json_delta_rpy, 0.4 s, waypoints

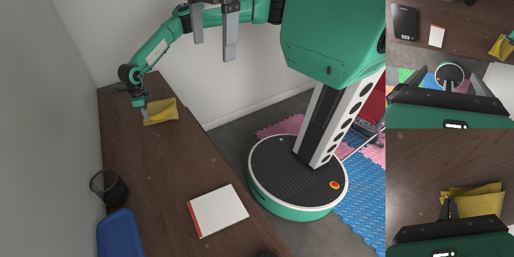R 773 -280 837, 1 0 -100, -27 -96 -1, 3. L 614 97 1214, 1 1 -100, 1 -100 -1, 110. Camera 782 423 1342, -22 -70 -68, -91 40 -12

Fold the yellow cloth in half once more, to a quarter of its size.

{"right": {"position": {"x": -0.1, "y": -2.4, "z": -3.9}, "rotation": {"roll": -0.1, "pitch": -0.2, "yaw": 0.3}, "grip": 0.00}, "left": {"position": {"x": -0.2, "y": 0.1, "z": -0.3}, "rotation": {"roll": 0.1, "pitch": 0.1, "yaw": -0.1}}}
